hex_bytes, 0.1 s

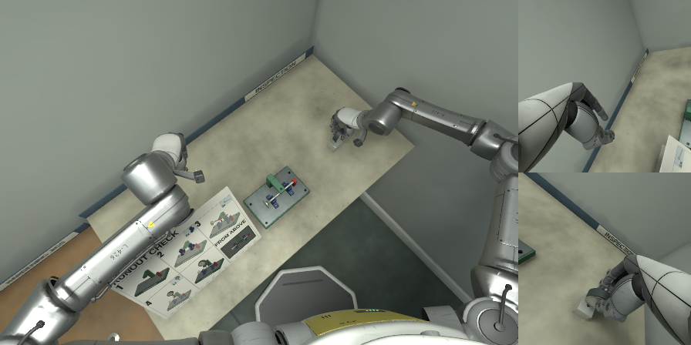R 272 1001 498, 5 100 -4, -64 6 76, 12, tips 16 34 134, 27 61 135, 6 63 135, -11 46 60. L -209 728 283, 0 100 0, 11 0 -99, 11, tips 15 -31 134, 17 -70 136, 7 -47 80, -11 -43 71. Base. Camera 1118, -2 94 33, 100 2 0

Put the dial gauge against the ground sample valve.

8038007D1800800800FED80180380C80D81080880680980C800800800800800800800800800E58800800800800800800800800800800800800800800800
